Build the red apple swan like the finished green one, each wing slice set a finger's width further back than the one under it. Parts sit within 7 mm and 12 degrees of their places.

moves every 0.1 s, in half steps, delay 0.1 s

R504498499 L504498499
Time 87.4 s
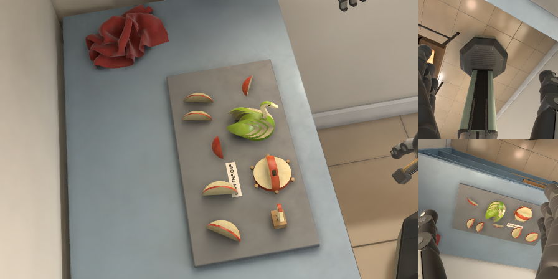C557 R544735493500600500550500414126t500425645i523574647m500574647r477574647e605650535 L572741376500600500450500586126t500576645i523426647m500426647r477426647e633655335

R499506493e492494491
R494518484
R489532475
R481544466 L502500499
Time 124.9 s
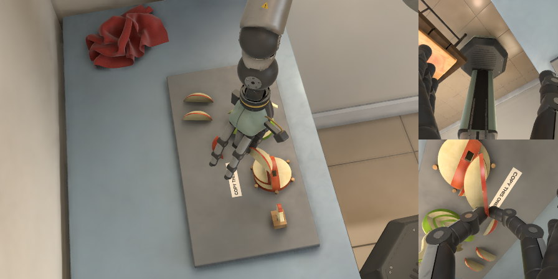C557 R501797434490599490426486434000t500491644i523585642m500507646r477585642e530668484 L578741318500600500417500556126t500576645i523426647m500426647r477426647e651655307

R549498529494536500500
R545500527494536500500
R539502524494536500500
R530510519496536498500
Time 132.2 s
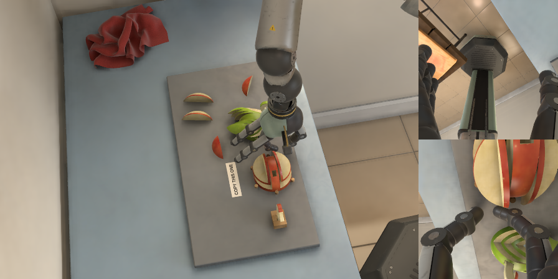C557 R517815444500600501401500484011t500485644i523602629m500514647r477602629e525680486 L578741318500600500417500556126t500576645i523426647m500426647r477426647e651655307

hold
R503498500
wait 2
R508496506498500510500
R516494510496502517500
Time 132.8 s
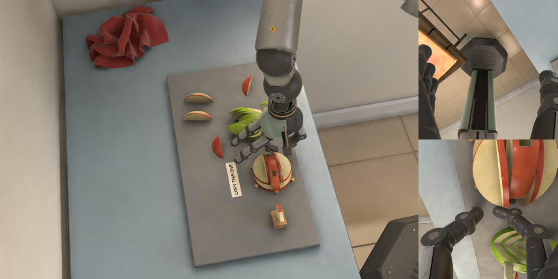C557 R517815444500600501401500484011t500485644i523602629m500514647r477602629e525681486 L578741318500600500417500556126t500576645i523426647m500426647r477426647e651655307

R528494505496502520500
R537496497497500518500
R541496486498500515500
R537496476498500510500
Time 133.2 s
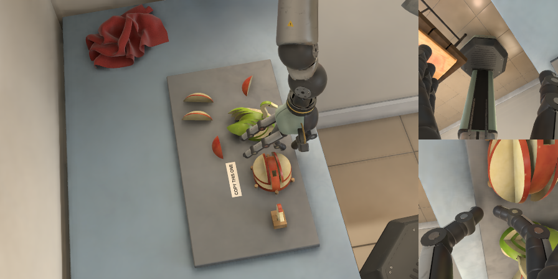C557 R522814445487599498402487485011t500485644i523603629m500514647r477603629e527678486 L578741318500600500417500556126t500576645i523426647m500426647r477426647e651655307

R532498467500500506500
R525500462
R517502464
R508502469
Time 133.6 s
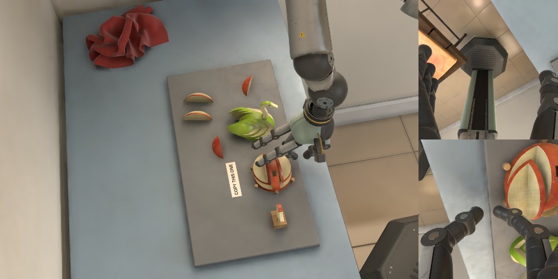C557 R529814437482598498403482485011t500485644i523603629m500514647r477603629e524683485 L578741318500600500417500556126t500576645i523426647m500426647r477426647e651655307

R500502482
R495500491
R495500497
R496498498
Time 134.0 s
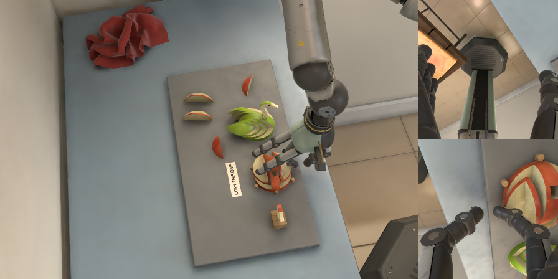C557 R528815433482598498403482485011t500485644i523603629m500514647r477603629e522688484 L578741318500600500417500556126t500576645i523426647m500426647r477426647e651655307

R499498498
R500498500
R500498500
R500498500
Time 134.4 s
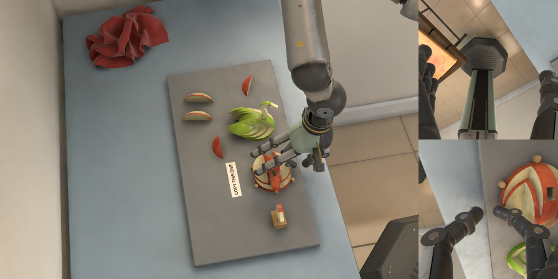C557 R527815433482598498403482485011t500485644i523603629m500514647r477603629e522688484 L578741318500600500417500556126t500576645i523426647m500426647r477426647e651655307

hold
hold
R506494500t500497500m500503500
R510488502
R508484501
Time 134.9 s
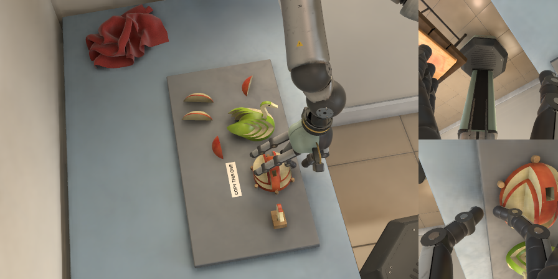C557 R527815433482598498403482485011t500485644i523603629m500514647r477603629e522688484 L578741318500600500417500556126t500576645i523426647m500426647r477426647e651655307

R506482500
R503472500500498500500
R501466502e519480515
R503474500
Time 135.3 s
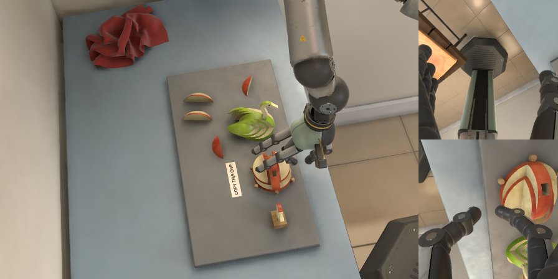C557 R528812433482598498403482485016t500482644i523603629m500516647r477603629e523685485 L578741318500600500417500556126t500576645i523426647m500426647r477426647e651655307

hold
hold
hold
hold
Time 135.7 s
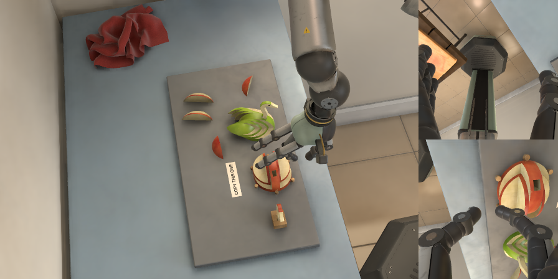C557 R528807433482598497403482484017t500482645i523603629m500516647r477603629e525683487 L578741318500600500417500556126t500576645i523426647m500426647r477426647e651655307

hold
hold
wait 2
Re501508507
hold
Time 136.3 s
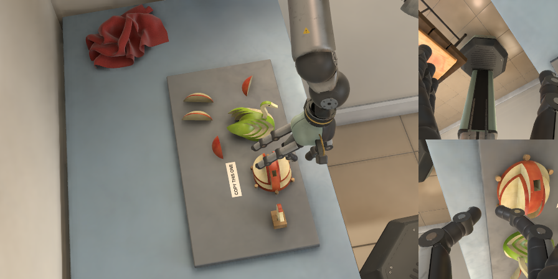C557 R528808433482598497403482484017t500482645i523603629m500516647r477603629e525683487 L578741318500600500417500556126t500576645i523426647m500426647r477426647e651655307

hold
hold
hold
R494494500500496494500
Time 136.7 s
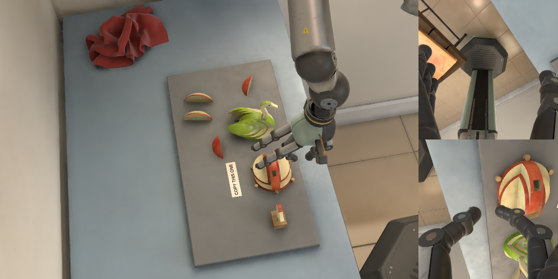C557 R528808433483598497403482484017t500482645i523603629m500516647r477603629e525684488 L578741318500600500417500556126t500576645i523426647m500426647r477426647e651655307

R487486498504490489500
R476478500504486483500
R466474500506484479500
R459472504506480482500
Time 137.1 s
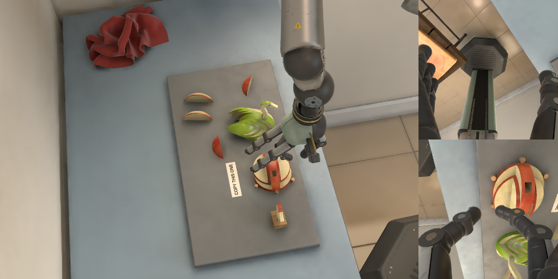C557 R525805432490600498403490478017t500482645i523603629m500516647r477603629e527682488 L578741318500600500417500556126t500576645i523426647m500426647r477426647e651655307

R453470507504476489500
R445470513502474496500
R438470520502474499500
R436472527500474500500
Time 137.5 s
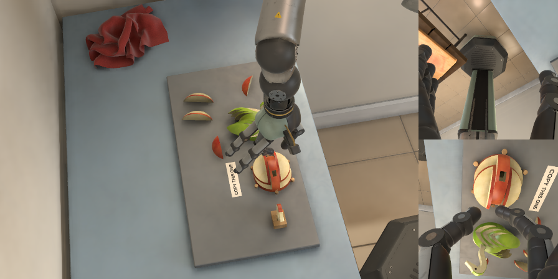C557 R515799434500600500408500461017t500482645i523603629m500516647r477603629e528679489 L578741318500600500417500556126t500576645i523426647m500426647r477426647e651655307

R437478528500472500500
R440486531500472500500
R443492531500470500500
R448496532500470500500
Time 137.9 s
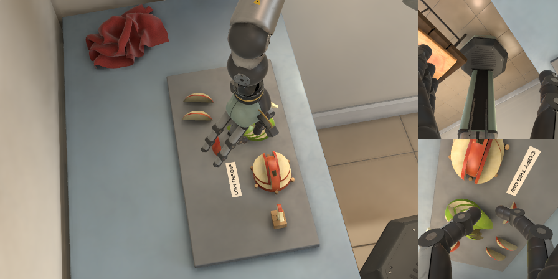C557 R499795441500600500419500441017t500482645i523603629m500516647r477603629e530675489 L578741318500600500417500556126t500576645i523426647m500426647r477426647e651655307

R452498534500470500500
R454498535501470502500
R452500536500470503500
R454500535498470501500
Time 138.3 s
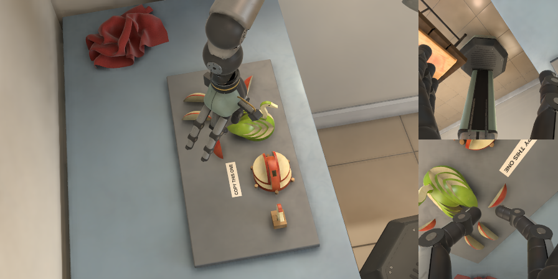C557 R487795448500600501435501424017t500482645i523603629m500516647r477603629e530675488 L578741318500600500417500556126t500576645i523426647m500426647r477426647e651655307

R455500537500470500500
R458500537501470502500
R461500537501470502500
R462502538500470500500
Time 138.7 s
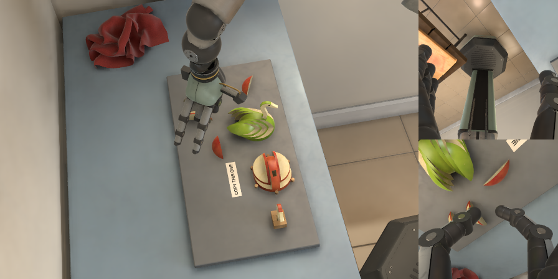C557 R477795456500600500454500411017t500482645i523603629m500516647r477603629e528675487 L578741318500600500417500556126t500576645i523426647m500426647r477426647e651655307

R463506537498470501500
R465518536496470501500
R469528535494470502500
R472536532494474502500
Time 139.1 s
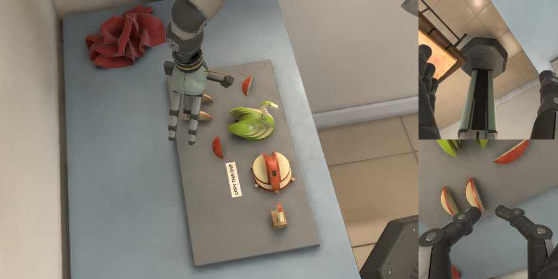C557 R469799464500600498476498403017t500482645i523603629m500516647r477603629e526678485 L578741318500600500417500556126t500576645i523426647m500426647r477426647e651655307

R478536530494478502500
R487530522497484503500
R492520515498488501500
R497508508498494501500
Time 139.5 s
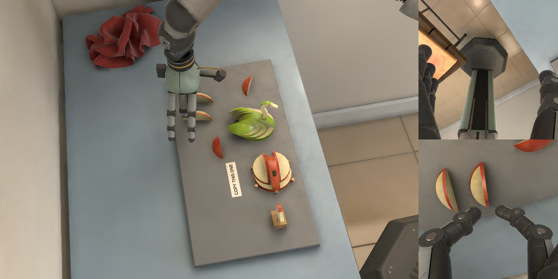C557 R464806469500600495491495401017t500482645i523603629m500516647r477603629e523683484 L578741318500600500417500556126t500576645i523426647m500426647r477426647e651655307

hold
hold
hold
R503502500
R503508500
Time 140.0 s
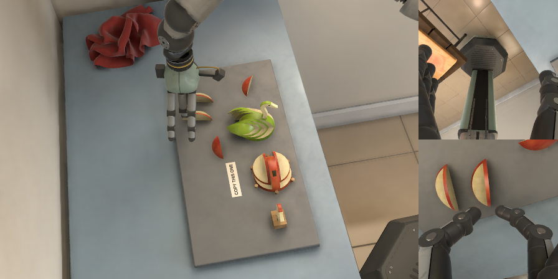C557 R464807470499600494492494400017t500482645i523603629m500516647r477603629e522684484 L578741318500600500417500556126t500576645i523426647m500426647r477426647e651655307

R503514500500498500500
R503516497
R503516497
R503516500
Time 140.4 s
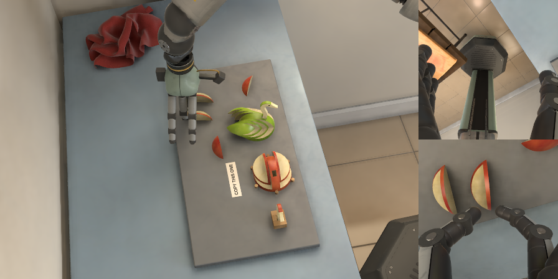C557 R463810469500600494493494400017t500482645i523603629m500516647r477603629e522687483 L578741318500600500417500556126t500576645i523426647m500426647r477426647e651655307

R503514500
R502512499
R502508499
R504506499
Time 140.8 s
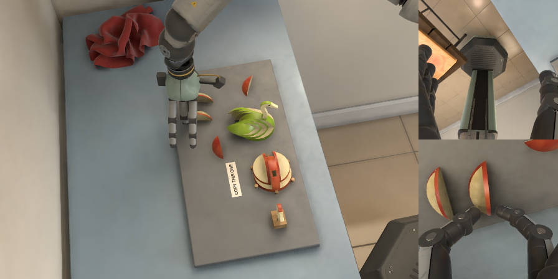C557 R463813469500600494493494400017t500482645i523603629m500516647r477603629e521689483 L578741318500600500417500556126t500576645i523426647m500426647r477426647e651655307

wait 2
R503498500
hold
Rt500501501m500498500
R501498502t500504501m500495500
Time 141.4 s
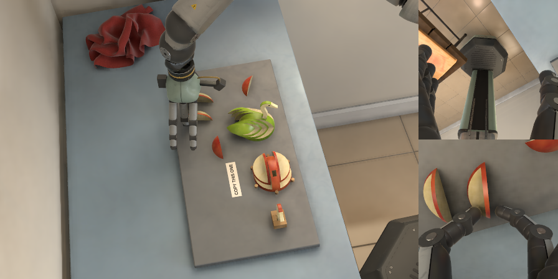C557 R463815469500600494493494400017t500482644i523603629m500516647r477603629e520690483 L578741318500600500417500556126t500576645i523426647m500426647r477426647e651655307

hold
R503498500500498500500t500505500m500495500
Rt500506500m500495500
Rt500506500m500495500
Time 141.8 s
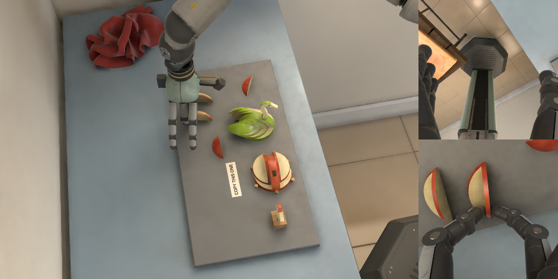C557 R463815469500600494493494400009t500486645i523603629m500512647r477603629e520690483 L578741318500600500417500556126t500576645i523426647m500426647r477426647e651655307

Rt500505500m500495500
Rt500501499m500498499
Rt500503498i500498502m500493497r500498502
Rt500504498i500495504m500492496r500495504
Rt500505498i500494505r500494505
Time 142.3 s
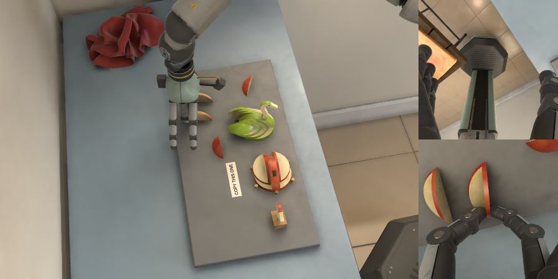C557 R463815469500600494494494400002t500489645i523602629m500509647r477602629e520690483 L578741318500600500417500556126t500576645i523426647m500426647r477426647e651655307

Rt500505498i500494505r500494505
Ri500494505r500494505
Ri500493505r500493505
Ri500493505r500493505
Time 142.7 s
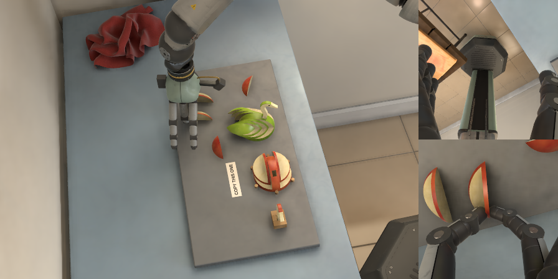C557 R463815469500600494494494400000t500490645i523596635m500508646r477596635e520690483 L578741318500600500417500556126t500576645i523426647m500426647r477426647e651655307

Ri500493504r500493504
Ri500494504r500494504
hold
hold
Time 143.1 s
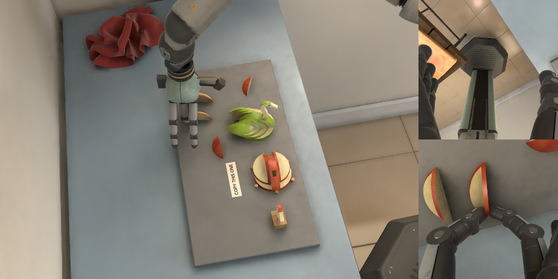C557 R463815469500600494494494400000t500491644i523588640m500507646r477588640e520690483 L578741318500600500417500556126t500576645i523426647m500426647r477426647e651655307

hold
R503480500
R506460498500502500500
R512450492503512500500
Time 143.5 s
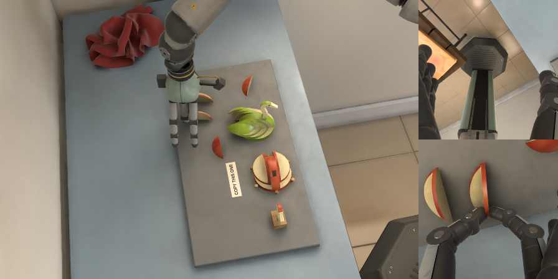C557 R463814469500600494494494400000t500491644i523586642m500507646r477586642e521689483 L578741318500600500417500556126t500576645i523426647m500426647r477426647e651655307

R517448486503522500500
R523450478504526499500
R529456469504530499500
R537466463504532499500
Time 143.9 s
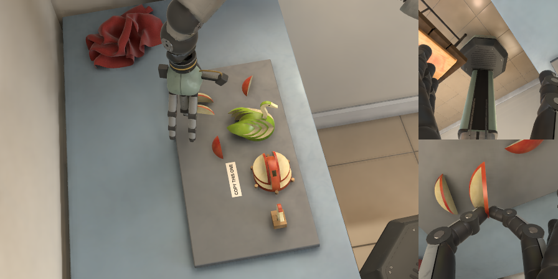C557 R466803466499600497480497402000t500491644i523586642m500507646r477586642e524681485 L578741318500600500417500556126t500576645i523426647m500426647r477426647e651655307

R541472462504532499500
R541480465503532497500
R541486467502532499500
R544492465500532500500
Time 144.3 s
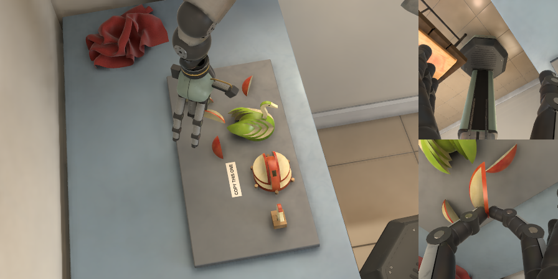C557 R474797458500600500457500410000t500491644i523586642m500507646r477586642e527677486 L578741318500600500417500556126t500576645i523426647m500426647r477426647e651655307

R546494465500532500500
R549494465499532498500
R551494467499532498500
R553496470500532500500
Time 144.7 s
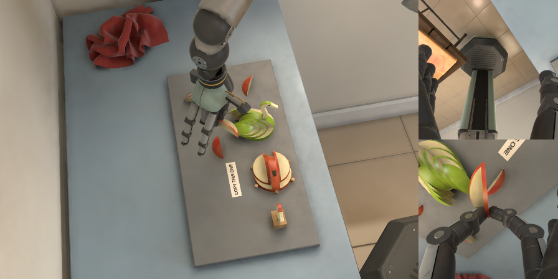C557 R483796450500600500437500422000t500491644i523586642m500507646r477586642e529676488 L578741318500600500417500556126t500576645i523426647m500426647r477426647e651655307

R553496473500532500500
R551496477500532500500
R548498482500532500500
R550500488497532503500
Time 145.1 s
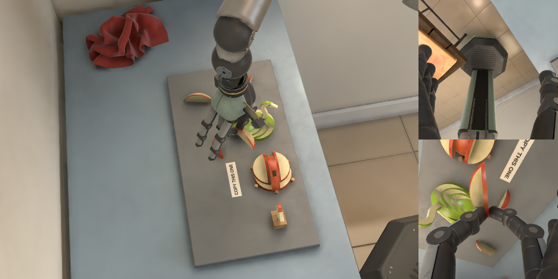C557 R494796444500600500420500440000t500491644i523586642m500507646r477586642e530676490 L578741318500600500417500556126t500576645i523426647m500426647r477426647e651655307

R554502492495532507500
R557504498497530508500
R559508501497530508500
R554510501495530510500
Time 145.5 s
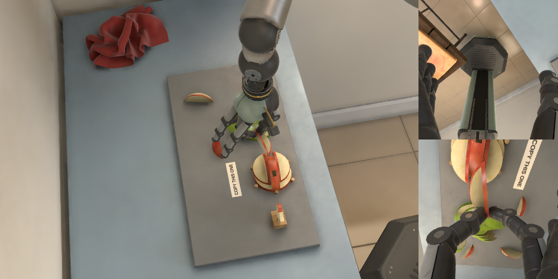C557 R503796442496600499409496458000t500491644i523586642m500507646r477586642e534673492 L578741318500600500417500556126t500576645i523426647m500426647r477426647e651655307

R547516502494530508500
R532524507497522505500
R521530506498512504500
R511532504500506503500
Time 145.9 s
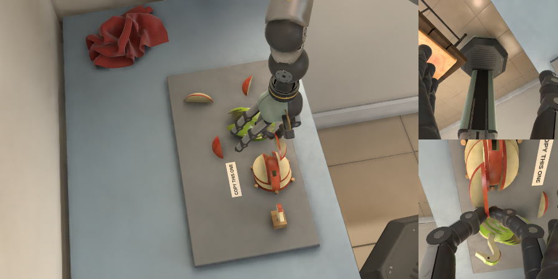C557 R514800443490599497403489480000t500491644i523586642m500507646r477586642e536673493 L578741318500600500417500556126t500576645i523426647m500426647r477426647e651655307

R507528502500502500500
R506516500
hold
hold
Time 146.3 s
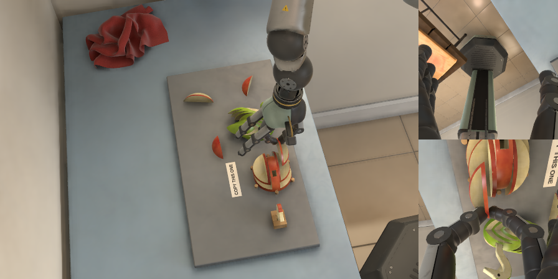C557 R515806443489599497402489483000t500491644i523586642m500507646r477586642e533676493 L578741318500600500417500556126t500576645i523426647m500426647r477426647e651655307

hold
R500500500
R500504500
R500508500
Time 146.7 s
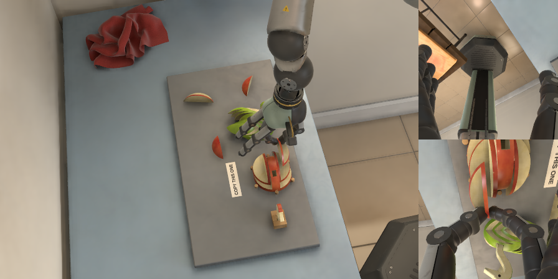C557 R515807443489599497402488483000t500491644i523586642m500507646r477586642e533677492 L578741318500600500417500556126t500576645i523426647m500426647r477426647e651655307

R500510500
R499510498
R499508498
R500506500500500503500
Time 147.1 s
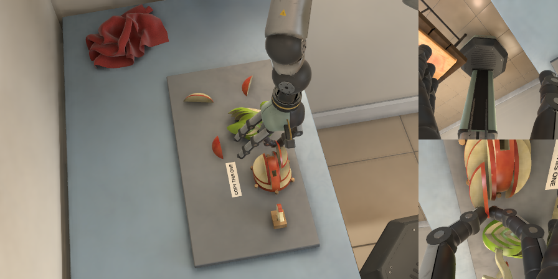C557 R515809443489599497402489483000t500491644i523586642m500507646r477586642e531679492 L578741318500600500417500556126t500576645i523426647m500426647r477426647e651655307

R501504502
R503500500
hold
hold
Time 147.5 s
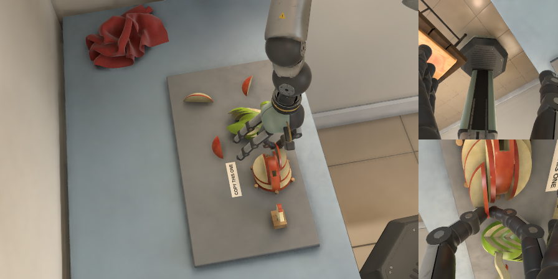C557 R514810443488599497402488483000t500491644i523586642m500507646r477586642e531679492 L578741318500600500417500556126t500576645i523426647m500426647r477426647e651655307

hold
Rt500502499m500497499
Rt500499500m500499500
Rm500501500
Rt500499500
Rt500499500m500501500
